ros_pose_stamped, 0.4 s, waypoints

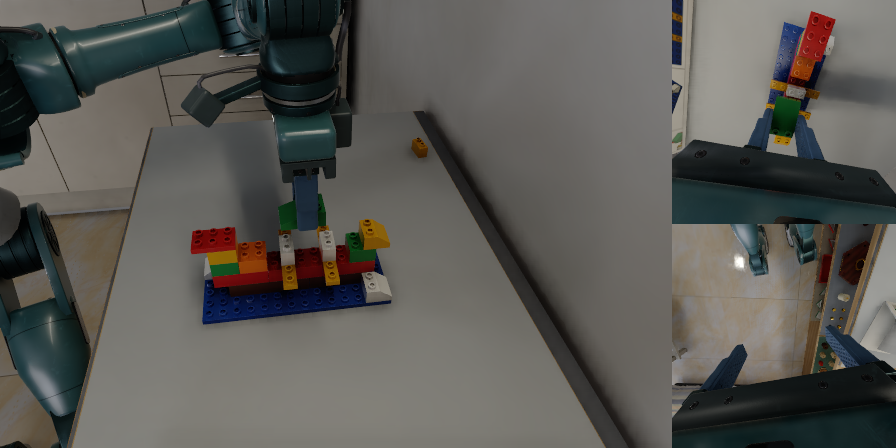R 351 -34 285, 0 0 -100, 0 100 0, 110. L 287 511 147, 0 1 -100, -97 25 0, 31. Base. Camera 652 377 463, -68 32 -66, 41 91 2
right_pose: {position: {x: 0.3509, y: -0.0339, z: 0.2854}, orientation: {x: 0.000, y: -1.000, z: 0.000, w: 0.000}}
right_gripper: {position: 0.1100}
left_pose: {position: {x: 0.2873, y: 0.5107, z: 0.1469}, orientation: {x: -0.614, y: 0.789, z: 0.006, w: 0.004}}
left_gripper: {position: 0.0307}
base: {forward: 0.0000, left: 0.0000, turn_left: 0.000}

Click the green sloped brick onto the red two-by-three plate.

left_pose: {position: {x: 0.2571, y: 0.4471, z: 0.1483}, orientation: {x: -0.608, y: 0.794, z: 0.000, w: 0.000}}
left_gripper: {position: 0.0217}
base: {forward: -0.0001, left: -0.0001, turn_left: 0.000}
